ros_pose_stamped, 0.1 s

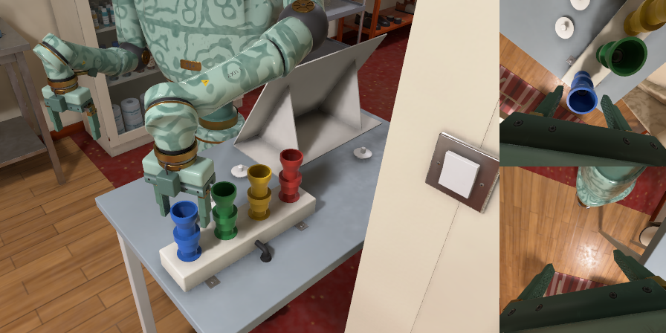R 332 -250 84, 0 0 -100, 0 100 0, 110. L 580 200 147, 0 0 -100, 3 100 0, 70. Base. Camera 1072 511 675, -75 -28 -60, -35 94 -1
right_pose: {position: {x: 0.3320, y: -0.2495, z: 0.0836}, orientation: {x: 0.000, y: -1.000, z: 0.000, w: 0.000}}
right_gripper: {position: 0.1100}
left_pose: {position: {x: 0.5795, y: 0.1997, z: 0.1467}, orientation: {x: 0.013, y: 1.000, z: 0.002, w: 0.000}}
left_gripper: {position: 0.0703}
base: {forward: 0.0000, left: 0.0000, turn_left: 0.000}

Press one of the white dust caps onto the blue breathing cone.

right_pose: {position: {x: 0.3319, y: -0.2497, z: 0.0835}, orientation: {x: 0.000, y: -1.000, z: 0.000, w: 0.000}}
left_pose: {position: {x: 0.5766, y: 0.1974, z: 0.1791}, orientation: {x: 0.013, y: 1.000, z: 0.002, w: 0.000}}
